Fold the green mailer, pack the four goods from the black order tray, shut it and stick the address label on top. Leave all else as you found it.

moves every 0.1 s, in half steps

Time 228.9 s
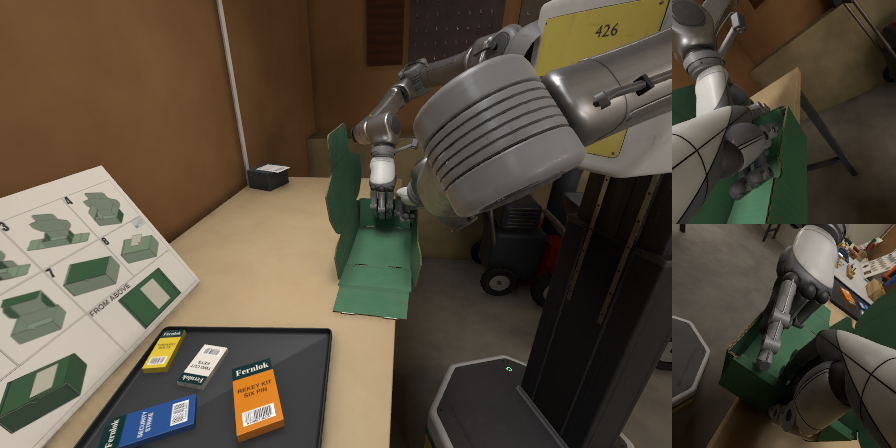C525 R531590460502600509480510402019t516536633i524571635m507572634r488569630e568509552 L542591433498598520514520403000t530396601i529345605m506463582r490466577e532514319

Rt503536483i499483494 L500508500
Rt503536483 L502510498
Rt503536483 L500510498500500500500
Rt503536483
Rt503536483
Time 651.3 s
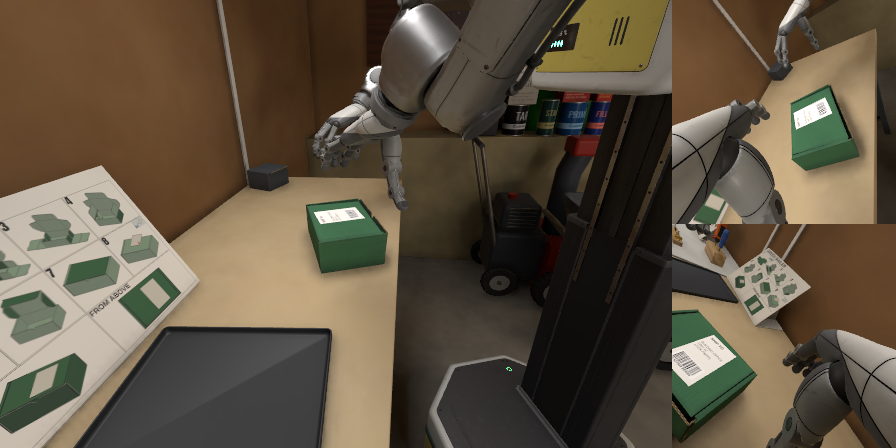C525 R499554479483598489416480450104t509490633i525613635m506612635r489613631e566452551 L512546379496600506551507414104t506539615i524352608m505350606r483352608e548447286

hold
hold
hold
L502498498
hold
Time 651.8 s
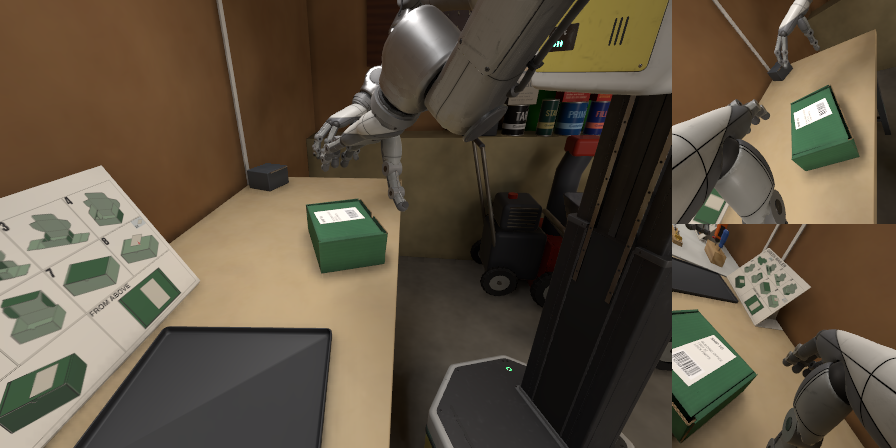C525 R499554479483598489416480450104t509490633i525613635m506612635r489613631e566452551 L512546379496600506551507414104t506539615i524352608m505350606r483352608e548448286

hold
hold
hold
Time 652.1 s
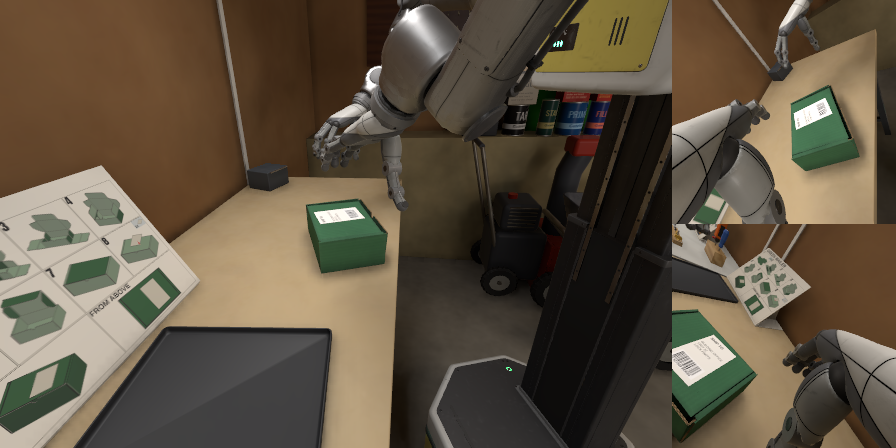C525 R499554479483598489416480450104t509490633i525613635m506612635r489613631e566452551 L512546379496600506551507414104t506539615i524352608m505350606r483352608e548448286

hold
hold
hold
hold
hold
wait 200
done
